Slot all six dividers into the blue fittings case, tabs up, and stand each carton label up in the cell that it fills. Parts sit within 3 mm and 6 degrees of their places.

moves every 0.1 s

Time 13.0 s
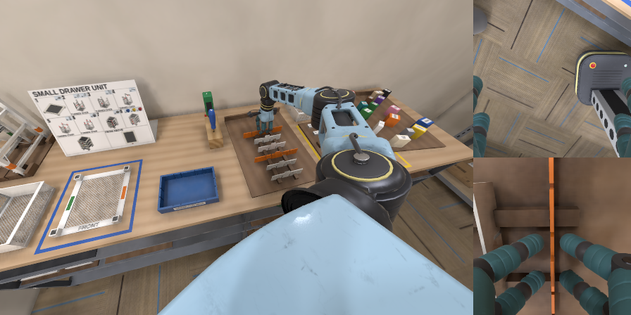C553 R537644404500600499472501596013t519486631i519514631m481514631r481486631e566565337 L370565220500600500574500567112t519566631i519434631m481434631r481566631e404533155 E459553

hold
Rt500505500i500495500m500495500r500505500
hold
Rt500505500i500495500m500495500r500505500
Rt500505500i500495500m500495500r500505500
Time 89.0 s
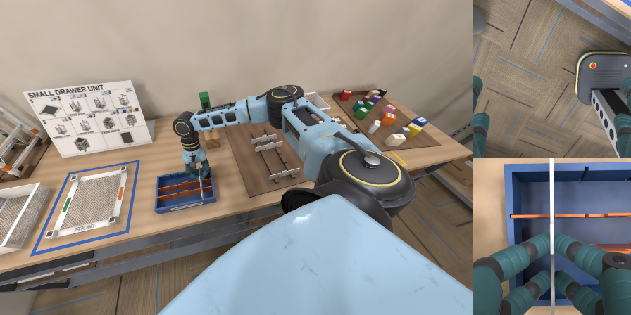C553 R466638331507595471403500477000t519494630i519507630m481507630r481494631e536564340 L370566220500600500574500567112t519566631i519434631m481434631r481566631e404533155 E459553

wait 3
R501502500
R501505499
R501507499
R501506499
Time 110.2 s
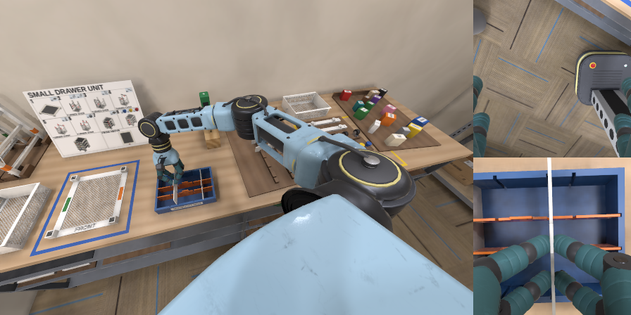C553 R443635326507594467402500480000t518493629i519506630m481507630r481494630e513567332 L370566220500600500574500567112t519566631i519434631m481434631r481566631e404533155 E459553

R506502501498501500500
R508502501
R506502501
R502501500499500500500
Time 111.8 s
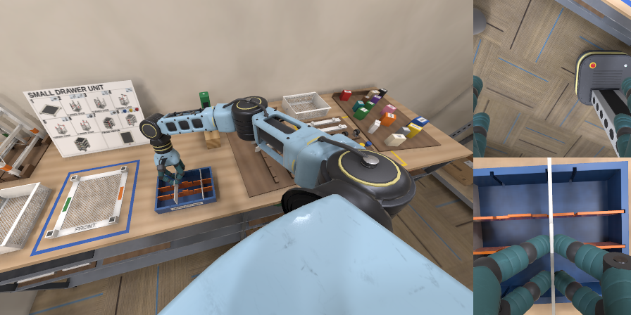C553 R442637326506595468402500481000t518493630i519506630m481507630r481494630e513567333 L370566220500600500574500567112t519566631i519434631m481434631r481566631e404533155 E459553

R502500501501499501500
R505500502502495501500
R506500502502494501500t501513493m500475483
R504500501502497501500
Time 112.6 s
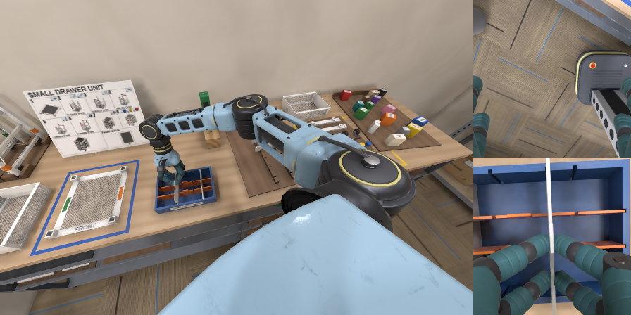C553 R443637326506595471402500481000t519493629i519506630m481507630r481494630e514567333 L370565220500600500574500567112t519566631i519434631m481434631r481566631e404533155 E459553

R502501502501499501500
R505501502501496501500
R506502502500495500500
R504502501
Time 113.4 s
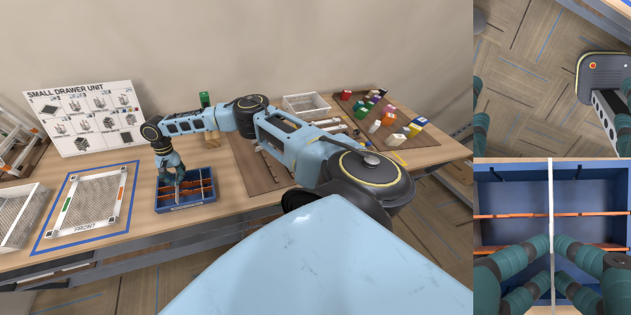C553 R443638326506596472402500479000t519493629i519506630m481507630r481494630e514567333 L371565220500600500574500567112t519566631i519434631m481434631r481566631e404533155 E459553

R501499499500501500500
hold
hold
R501500500
R501502500
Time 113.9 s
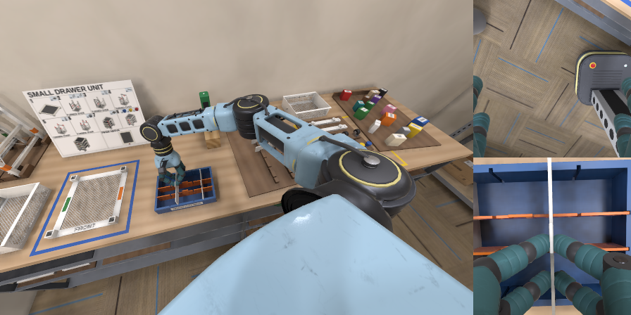C553 R443638326506596472402500479000t519493629i519506630m481507630r481494630e514567333 L370565220500600500574500567112t519566631i519434631m481434631r481566631e404533155 E459553

R501504499
R501505499
R502504497
R502503496
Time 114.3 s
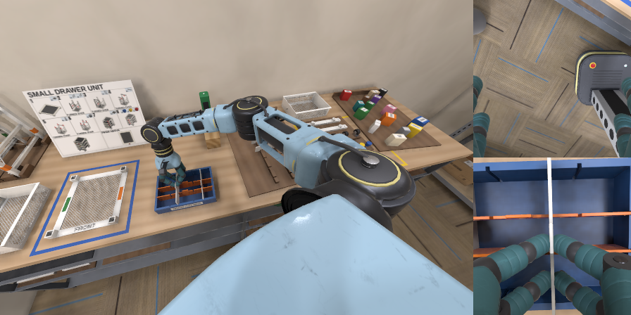C553 R443639325506596472402500479000t519493629i519506630m481507630r481494630e514567333 L370565220500600500574500567112t519566631i519434631m481434631r481566631e404533155 E459553

R503502498
R503502501
R501502503
R500501503
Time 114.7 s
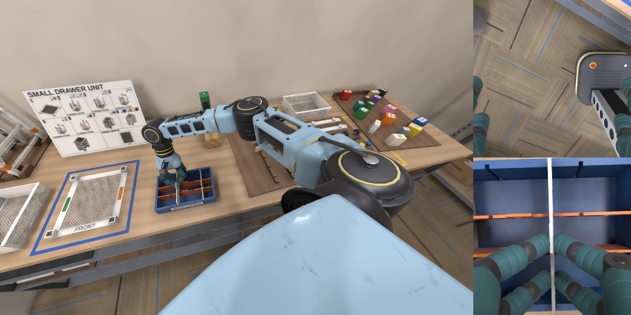C553 R443640326506596472402500479000t519493629i519506630m481507630r481494630e514568333 L371565220500600500574500567112t519566631i519434631m481434631r481566631e404533155 E459553

R500501501
R500501498
R501502496
R503502495
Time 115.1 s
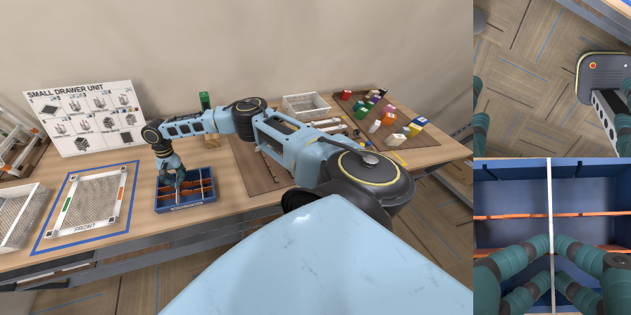C553 R443640325506596472402500479000t519493629i519506630m481507630r481494630e513568332 L370565220500600500574500567112t519566631i519434631m481434631r481566631e404533155 E459553

R503501498
R503501501
R501502502
R500502503
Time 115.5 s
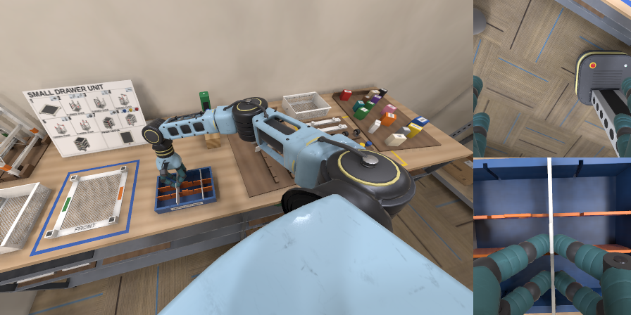C553 R443641326506596471402500479000t519493629i519506630m481507630r481494630e514568333 L370565220500600500574500567112t519566631i519434631m481434631r481566631e404533155 E459553

R500502501
R501503498
R502502496
R503501495
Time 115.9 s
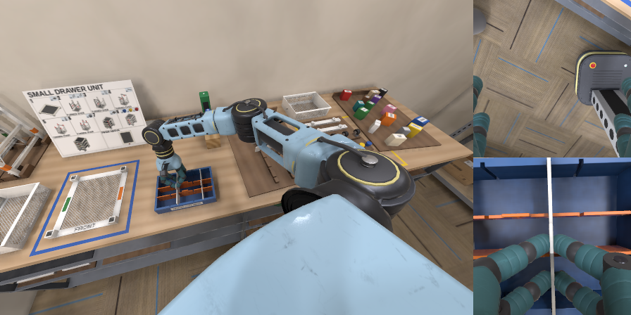C553 R443642325506596472402500479000t519493629i519506630m481507630r481494630e513569332 L370565220500600500574500567112t519566631i519434631m481434631r481566631e404533155 E459553

R502502498
R502503500
R501505500
R501506500
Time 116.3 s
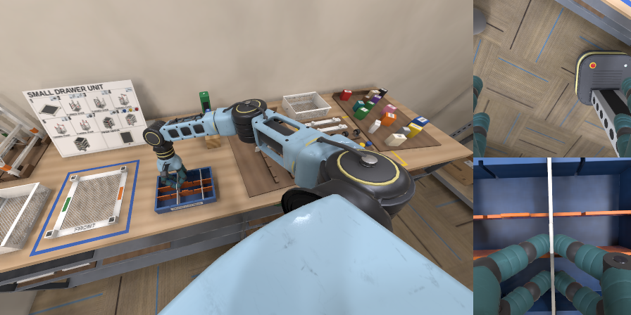C553 R443643325506596472402500479000t519493629i519506630m481507630r481494630e514569332 L371565220500600500574500567112t519566631i519434631m481434631r481566631e404533155 E459553

R501507500
R501507500
hold
Rt499513494m500475484
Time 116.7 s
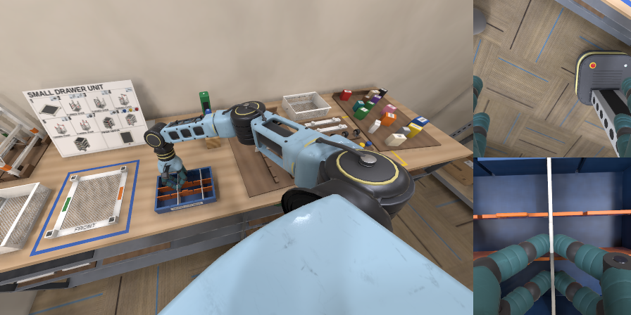C553 R443645326506596472402500479000t519493629i519506630m481507630r481494630e513570331 L370565220500600500574500567112t519566631i519434631m481434631r481566631e404533155 E459553

R502502500
hold
hold
R501500500
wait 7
Rt500511495i500482491m500479488r500521488
Rt500504498i500493497m500492496r500508496
Rt500499500i500501500m500501500r500499500
Rt500497500i500503500m500503500r500497500
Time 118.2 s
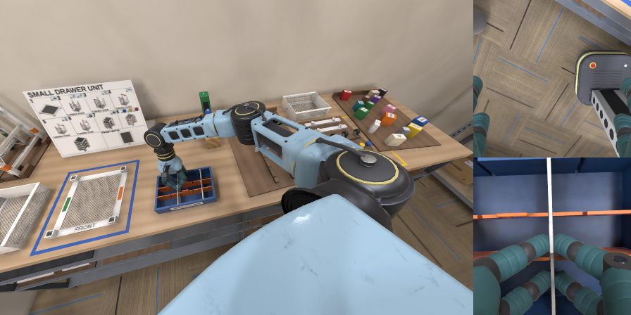C553 R443645326506596472402500479000t518492630i519507630m481508630r481493630e513570331 L370565220500600500574500567112t519566631i519434631m481434631r481566631e404533155 E459553

Rt500497500i500503500m500503500r500497500
hold
hold
Rt500499500i500502500m500502500r500497500
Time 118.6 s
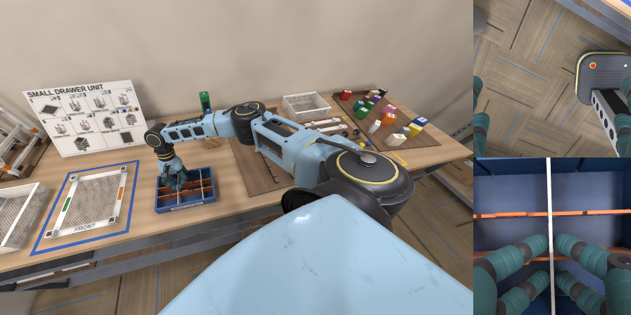C553 R443645325506596472402500479005t518489630i519510630m481511630r481490630e513571331 L370565220500600500574500567112t519566631i519434631m481434631r481566631e404533155 E459553

Rt500498501i500503501m500502501r500496501
Rt500498501i500503501m500503501
Rt500498501i500503501
hold
R502497500r500499500
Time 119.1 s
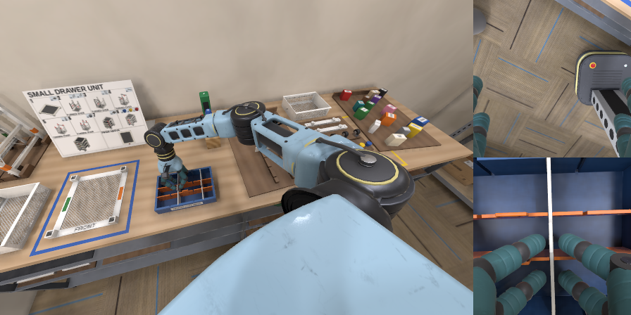C553 R443645325506596472402500479010t518487631i519513631m481513631r481487631e513571331 L371565220500600500574500567112t519566631i519434631m481434631r481566631e404533155 E459553

R502487500t500499500
R504475502501501500500
R519465512500507500500
R538461524500515500500
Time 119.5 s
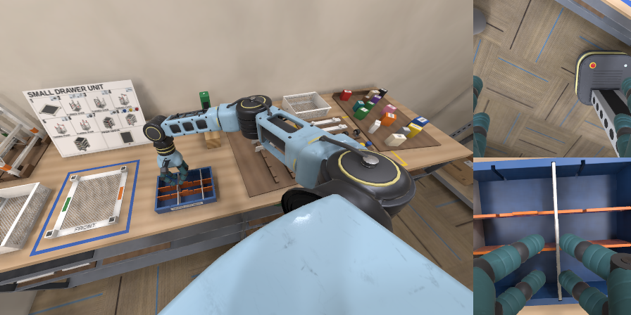C553 R446637328505596472401500484012t518486631i519514631m481514631r481486631e517568334 L371565220501600500574499567112t519566631i519434631m481434631r481566631e405533155 E459553

R557469536500523500500e566482525
R568480544500528500500e574485520
R574491547499530500500e578490511
R576496548499531499500e575492503
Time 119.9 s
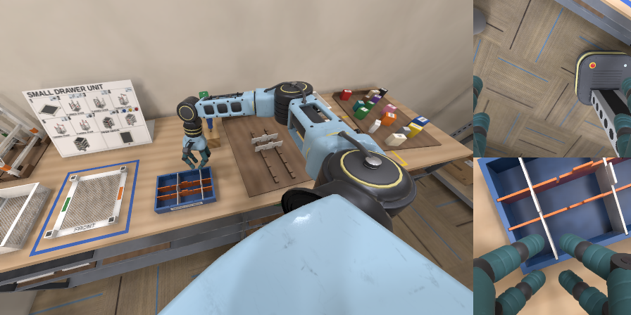C553 R467630342495596472401499515012t518486631i519514631m481514631r481486631e540562341 L370565220500600500574500567112t519566631i519434631m481434631r481566631e404533155 E459553

R576499548499531499500e571492496
R576500548499531499500
R576500548499531499500
R576500548499531500500
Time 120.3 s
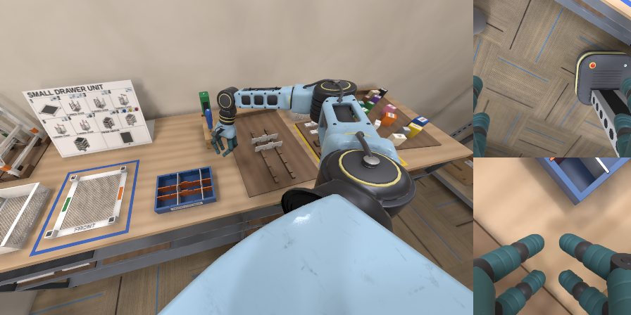C553 R492630359485596475413500550012t518486631i519514631m481514631r481486631e564560339 L370565220500600500574500567112t519566631i519434631m481434631r481566631e404533155 E459553

R575500548500531500500
R575500548500531499500
R574499548500531499500
R575500548500531499500
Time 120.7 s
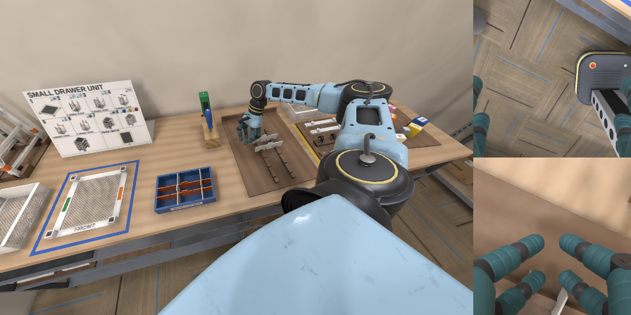C553 R517630376477596481437500578012t518486631i519514631m481514631r481486631e579557333 L370565220500600500574500567112t519566631i519434631m481434631r481566631e404533155 E459553

R573500547500530499500
R570500544501529499500
R559501537501524499500
R545503527501519499500
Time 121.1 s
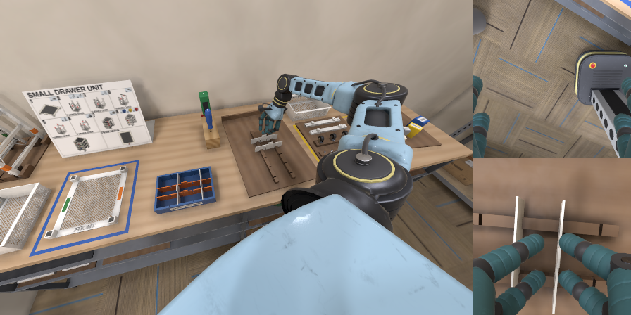C553 R539630391473596489465501594012t518486631i519514631m481514631r481486631e584556329 L370565220500600500574500567112t519566631i519434631m481434631r481566631e404533155 E459553

R526502516501511500500
hold
hold
hold
hold
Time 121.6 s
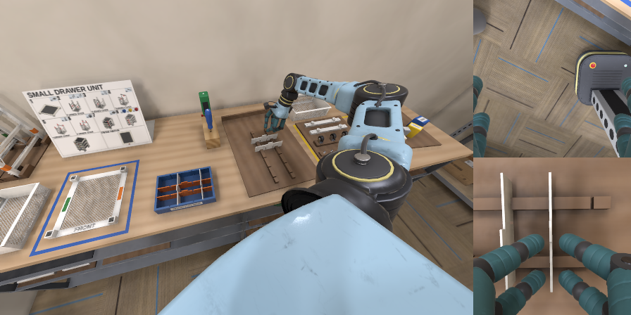C553 R544631394472596492471500596012t518486631i519514631m481514631r481486631e584557329 L370565220500600500574500567112t519566631i519434631m481434631r481566631e404533155 E459553

hold
hold
hold
R499499498
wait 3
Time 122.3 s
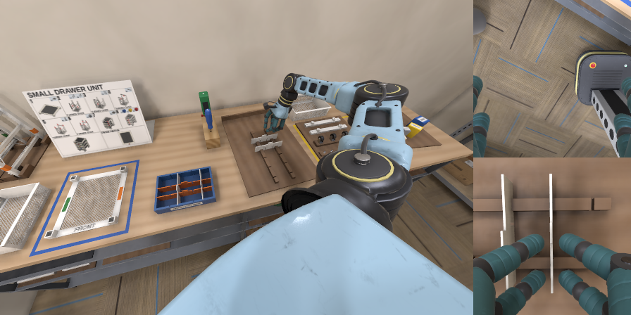C553 R543631394472596492471500596012t518486631i519514631m481514631r481486631e584557329 L370565220500600500574500567112t519566631i519434631m481434631r481566631e404533155 E459553

R500511499
R500522498
R500530498
R501529499e491506505
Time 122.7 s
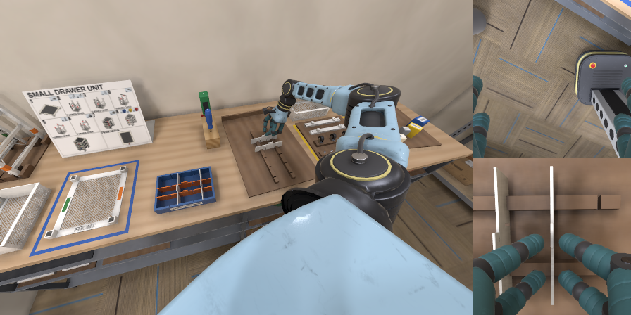C553 R543638393472596491471500596012t518486631i519514631m481514631r481486631e583558330 L370565220500600500574500567112t519566631i519434631m481434631r481566631e404533155 E459553

R501520499
hold
hold
hold
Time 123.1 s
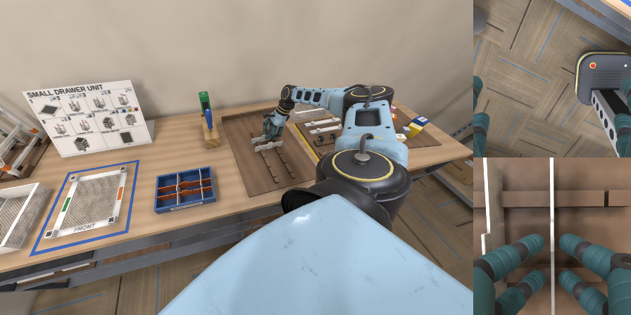C553 R543642393472596492471500596012t518486631i519514631m481514631r481486631e581559331 L370565220500600500574500567112t519566631i519434631m481434631r481566631e404533155 E459553

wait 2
Rt500504500i500495500m500495500r500505500
hold
Rt500504500i500495500r500505500
Rt500504500i500495500m500495500r500506500
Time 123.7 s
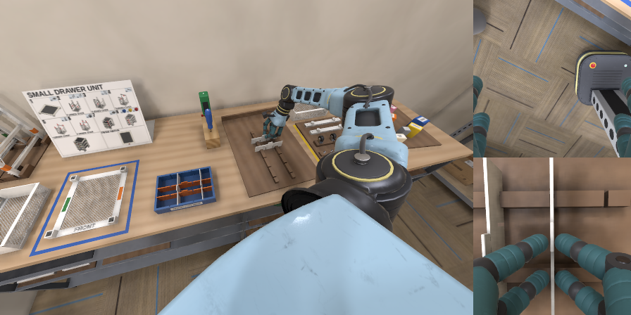C553 R543642393472596492471500596004t518490631i519510631m481510631r481490631e581559331 L370565220500600500574500567112t519566631i519434631m481434631r481566631e404533155 E459553

Rt500504500i500495500m500495500r500506500
Rt500505500i500495500m500495500r500503500
Rt500503498i500494497m500494497r500506497
Rt500509495i500484491m500484491r500517491
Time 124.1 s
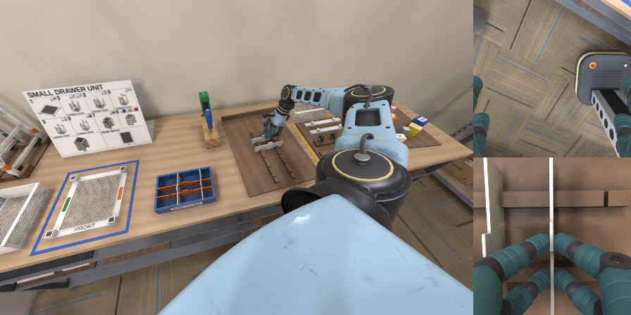C553 R543642393472596492471500596000t518492632i519508632m481508632r481492632e581559331 L370565220500600500574500567112t519566631i519434631m481434631r481566631e404533155 E459553

R500494499t500515491i500475484m500476485r500526484
R500482499t500516491i500474484m500475484r500527483
R491470493500496500500i500475485
R477462482500488500500r500526484
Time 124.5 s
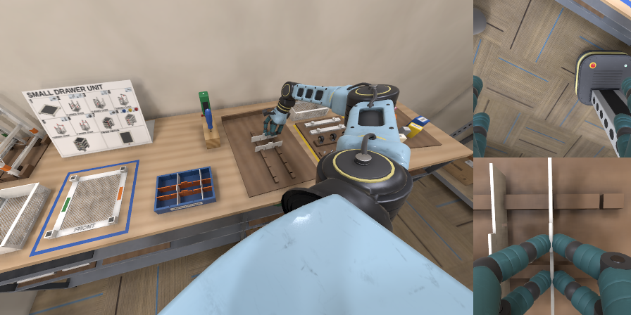C553 R543637393472596492470500596000t518493630i519506631m481506631r481493631e583558330 L370565220500600500574500567112t519566631i519434631m481434631r481566631e404533155 E459553

R460465470500480500500
R447474460500473500500
R439486455499469500500
R435494452499467500500
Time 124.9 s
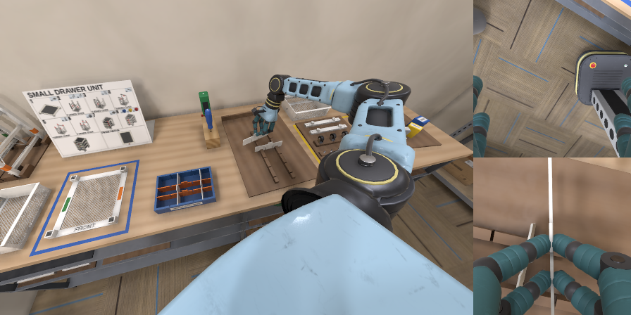C553 R527628381476596485446499584000t518493630i519506631m481506631r481493631e584556330 L370565220500600500574500567112t519566631i519434631m481434631r481566631e404532155 E459553

R434498451499467500500
R434499450499467501500e471503517
R434499450499467501500e463505519
R435499451499467501500e458505519
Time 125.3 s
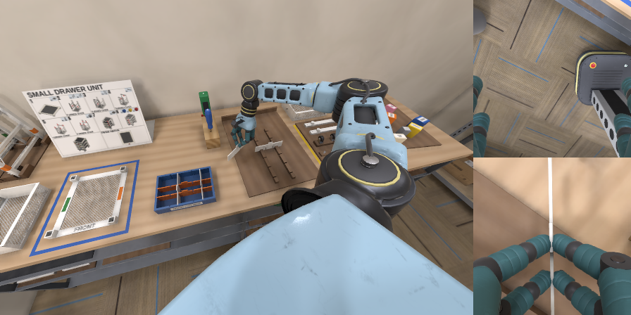C553 R505628365484596476418500557000t518493630i519506631m481506631r481493631e575557335 L370565220500600500574500567112t519566631i519434631m481434631r481566631e404533155 E459553

R435499451499467500500
R435499451499467500500
R434499451500467501500
R435500450500467501500
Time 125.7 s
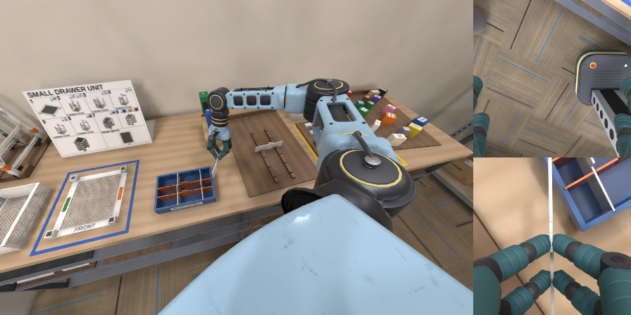C553 R483627348494596471402501521000t518493630i519506631m481506631r481493631e557560340 L370565220500600500574500567112t519566631i519434631m481434631r481566631e404533155 E459553

R436503451500468501500e430506504
R438506452499469501500
R449511461500474501500
R467517473500483501500
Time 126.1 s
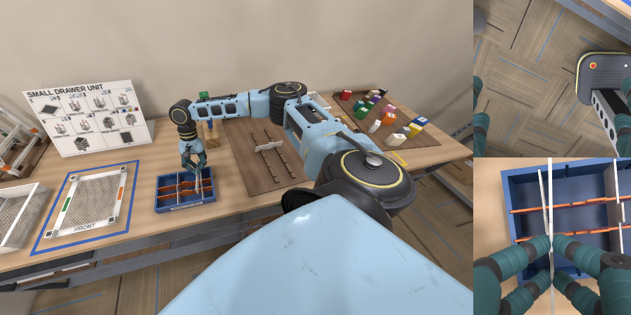C553 R462629332505595470401501485000t518493630i519506631m481506631r481493631e535563340 L370565220500600500574500567112t519566631i519434631m481434631r481566631e404533155 E459553

R484518486500491501500
R495512495
hold
hold
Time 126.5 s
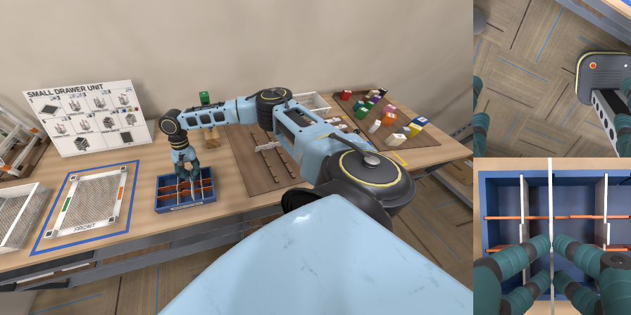C553 R458634329507595471403500477000t518493630i519506631m481506631r481493631e529565339 L371565220500600500574500567112t519566631i519434631m481434631r481566631e404533155 E459553

hold
hold
hold
hold
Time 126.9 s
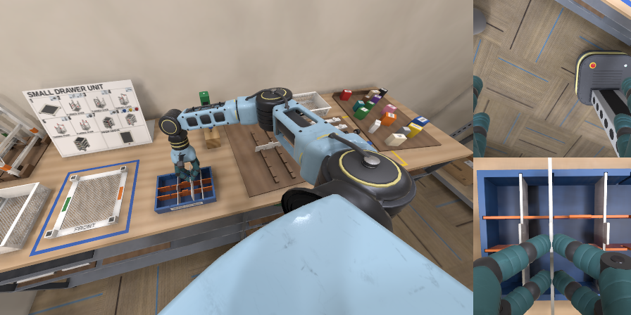C553 R458634329507595471403500477000t518493630i519506631m481506631r481493631e529565339 L370565220500600500574500567112t519566631i519434631m481434631r481566631e404533155 E459553

R503499501
hold
hold
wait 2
R501501500
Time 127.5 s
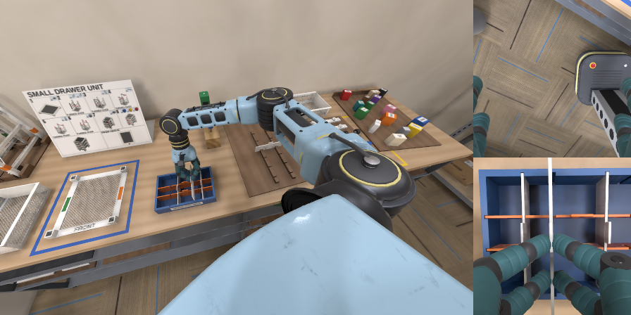C553 R458634329507595471403500477000t518493630i519506631m481506631r481493631e529565339 L370565220500600500574500567112t519566631i519434631m481434631r481566631e404533155 E459553

R501504500500501500500
R501505499
R499504499t500514493i500475484r500526483
R498502499
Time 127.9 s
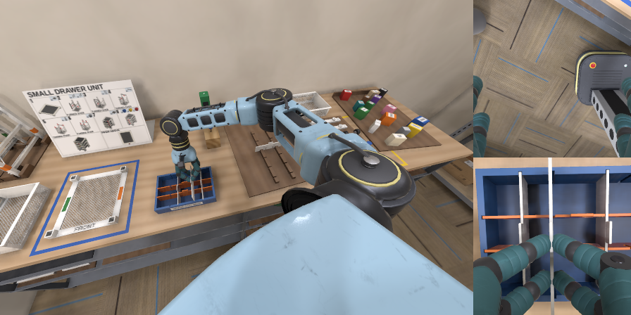C553 R458635329507595471402500478000t518493630i519506631m481506630r481493631e529566339 L370565220500600500574500567112t519566631i519434631m481434631r481566631e404533155 E459553

R497502499499500500500
R497503500
R498503502
R501503503
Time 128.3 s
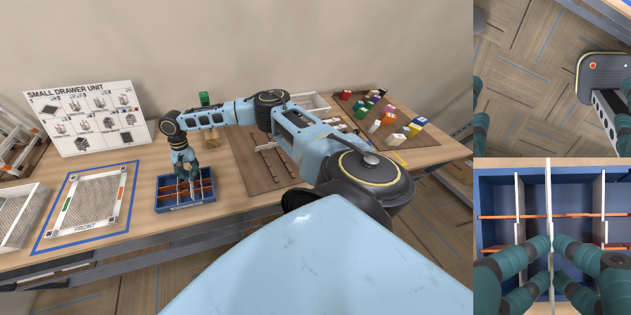C553 R456635329507595470402500478000t519493630i519506631m481506630r481493631e527566339 L370565220500600500574500567112t519566631i519434631m481434631r481566631e404533155 E459553

R504503504
R506501504500499500500
R506501503501498500500
R505501503501497500500
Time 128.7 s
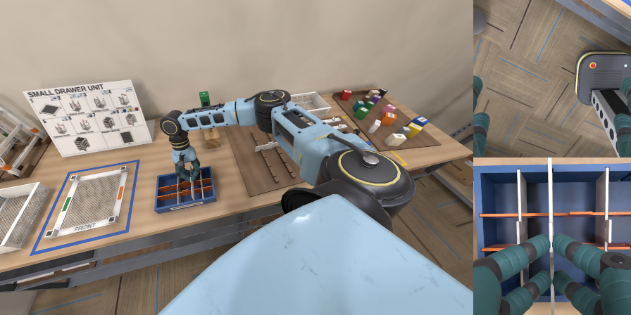C553 R458636330507595470403500477000t519493630i519506631m481506630r481493631e528566339 L370565220500600500574500567112t519566631i519434631m481434631r481566631e404533155 E459553

R502501502501500500500
R499501502501502500500
R496501501501504500500
R497501501501504501500
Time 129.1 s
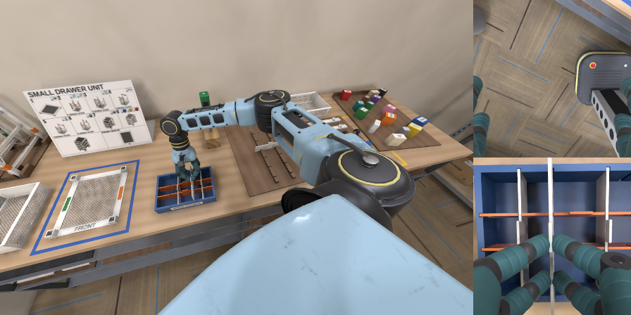C553 R457636330507595470403500477000t519493630i519506630m481506630r481493631e528567339 L370565220500600500574500567112t519566631i519434631m481434631r481566631e404532156 E459553

R500502500501502501500
R503502499501499501500
hold
hold
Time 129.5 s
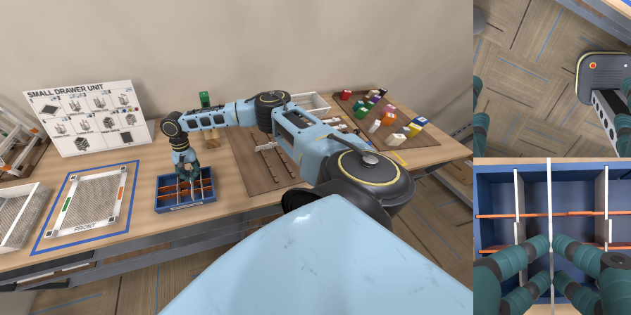C553 R457637329506595471402500479000t519493630i519506630m481506630r481493631e528567339 L370565220500600500574500567112t519566631i519434631m481434631r481566631e404532155 E459553

hold
hold
R502500500
R502503500
R502505500
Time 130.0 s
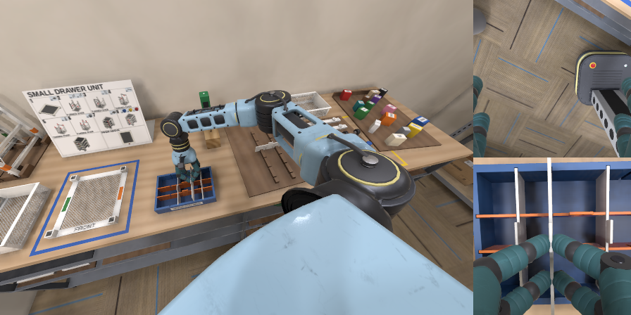C553 R457637329506595471402500478000t519493630i519506630m481506630r481493631e529567338 L370565220500600500574500567112t519566631i519434631m481434631r481566631e404533155 E459553

R502507499501500500500
R502506498
R502505497
R502503497
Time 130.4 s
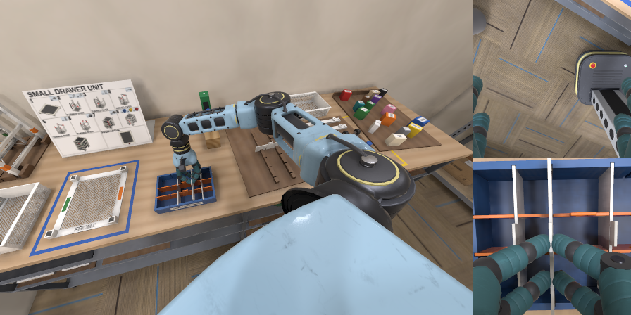C553 R458639329506596472402500478000t518493630i519506630m481506630r481493631e529568338 L370565220500600500574500567112t519566631i519434631m481434631r481566631e404533155 E459553

R500502499
R500501502
R500501504
R501502504
